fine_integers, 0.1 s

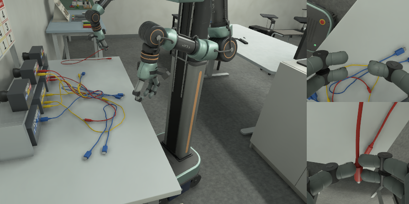R 176 -532 91, -30 -9 -95, 8 -99 7, 4, tips 0 -11 130, 12 9 130, -12 11 132. L 352 272 171, 8 -1 -100, 92 39 7, 24, tips 0 21 129, 12 -20 131, -12 -20 130. Base. Camera 715 838 580, -49 -69 -53, -83 56 5
17600,-53180,9090,30259,1114,-4650,382,0,-1104,12954,1152,883,12962,-1151,1094,13165,35216,27198,17144,16880,25592,585,2353,0,2077,12916,1151,-1984,13053,-1152,-1989,13028,0,0,0

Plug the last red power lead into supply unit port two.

19181,-53603,10390,29532,6345,-4914,0,0,204,12037,1152,-16,12460,-1151,-282,12420,35184,27212,17144,16875,25586,567,2372,0,2139,12891,1152,-1975,13061,-1151,-2030,13043,1,-1,0
